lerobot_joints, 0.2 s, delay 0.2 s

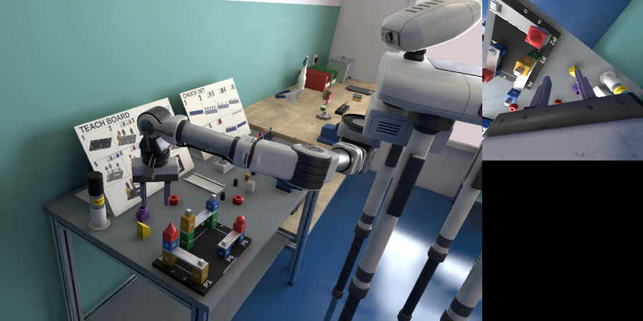R joints -78 103 90 76 77 93 55, 703 381 1045, 0 0 -100, 80 60 0, 46. Torso joints 677. Base. Camera 292 1009 1579, 26 -85 -47, -93 -35 12
{"j1.pos": -78.3, "j2.pos": 103.1, "j3.pos": 89.6, "j4.pos": 76.2, "j5.pos": 77.2, "j6.pos": 93.5, "j7.pos": 55.1, "grip.pos": 42, "t1.pos": 677.1, "forward.pos": 0.0, "left.pos": 0.0, "turn_left.pos": 0.0}

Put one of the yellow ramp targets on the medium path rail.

{"j1.pos": -72.5, "j2.pos": 102.6, "j3.pos": 92.4, "j4.pos": 72.4, "j5.pos": 77.0, "j6.pos": 91.1, "j7.pos": 29.2, "grip.pos": 42, "t1.pos": 677.1, "forward.pos": 0.0, "left.pos": 0.0, "turn_left.pos": 0.0}
